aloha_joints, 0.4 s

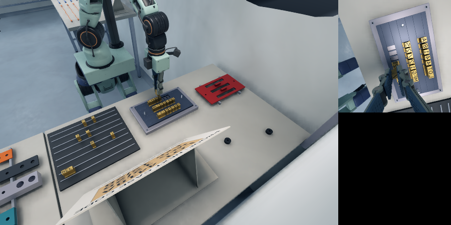R joints -61 16 -43 119 13 50 100, 396 145 89, 0 -1 -100, 100 -1 0, 13. Torso joints 313. Base. Camera 920 -140 618, -54 36 -76, 54 84 1
[-1.057, 0.278, -0.759, 2.081, 0.232, 0.872, 1.745, 0.10, 0.313, 0.000, 0.000, 0.000]

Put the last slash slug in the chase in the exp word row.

[-1.061, 0.319, -0.729, 2.050, 0.269, 0.866, 1.761, 0.08, 0.313, 0.000, 0.000, 0.000]
